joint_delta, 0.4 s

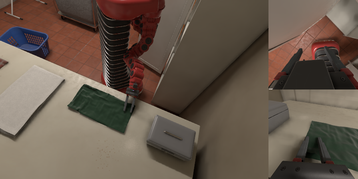R joints 107 9 27 27 30 -24 -150, -257 -718 916, -52 -74 -43, -82 58 0, 31. L joints -6 4 -33 36 -87 -39 -50, 407 169 697, 0 0 -100, 0 -100 0, 80. Torso joints 566. Camera -451 -1032 1750, 29 45 -84, 92 -38 12

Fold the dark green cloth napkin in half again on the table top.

R497499501499499501501500 L499500500500499500500500
